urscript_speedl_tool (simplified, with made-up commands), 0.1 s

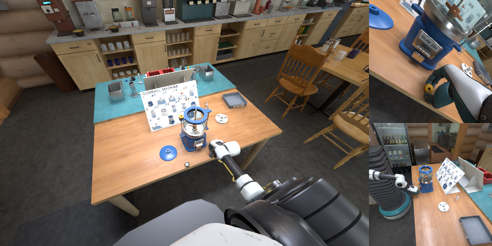R 188 820 476, 1 100 1, -37 -1 93, 19, tips 15 30 124, 24 64 125, 6 64 125, -10 43 56, -22 42 51. Base. Head -25 48. Camera 839, 0 74 67, 100 0 0

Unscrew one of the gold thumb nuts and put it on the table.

speedl(in_tool([0.000, 0.003, -0.026, 0.00, 0.00, 0.00]), a=5)
rq_move(201)
set_thumb([0.000, -0.036, 0.005])
set_index([0.000, 0.030, 0.005])
set_middle([0.000, 0.030, 0.005])
set_ring([0.000, 0.000, 0.000])
set_little([0.000, 0.000, 0.000])
set_base([0.000, 0.000, 0.00])
set_head([0.00, 0.00])
